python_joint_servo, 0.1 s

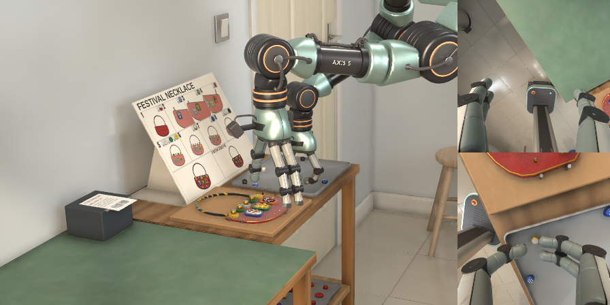R joints -25 28 94 27 -68 68, 264 -390 29, 0 0 -100, 41 -91 0, 16, tips 0 -18 130, 12 16 130, -12 15 130. L joints 41 -12 58 -9 -99 96, 614 134 243, 0 0 -100, 0 -100 0, 126, tips 0 75 145, 12 -74 147, -12 -74 147. Torso joints 945. Base. Camera 1195 1283 699, -38 -88 -29, -91 41 -4
right.servo_j([-0.438, 0.481, 1.641, 0.467, -1.190, 1.181])
right.gripper.move(0.016)
right.move_thumb(0.000, -0.018, 0.130)
right.move_index(0.012, 0.016, 0.130)
right.move_middle(-0.012, 0.015, 0.130)
left.servo_j([0.714, -0.201, 1.012, -0.154, -1.734, 1.678])
left.gripper.move(0.126)
left.move_thumb(0.000, 0.075, 0.145)
left.move_index(0.012, -0.074, 0.147)
left.move_middle(-0.012, -0.074, 0.147)
torso.move(0.945)
base.move(0.000, 0.000, 0.000)

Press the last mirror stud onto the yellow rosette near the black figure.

right.servo_j([-0.427, 0.469, 1.619, 0.459, -1.182, 1.170])
right.gripper.move(0.015)
right.move_thumb(0.000, -0.018, 0.129)
right.move_index(0.012, 0.015, 0.130)
right.move_middle(-0.012, 0.014, 0.130)
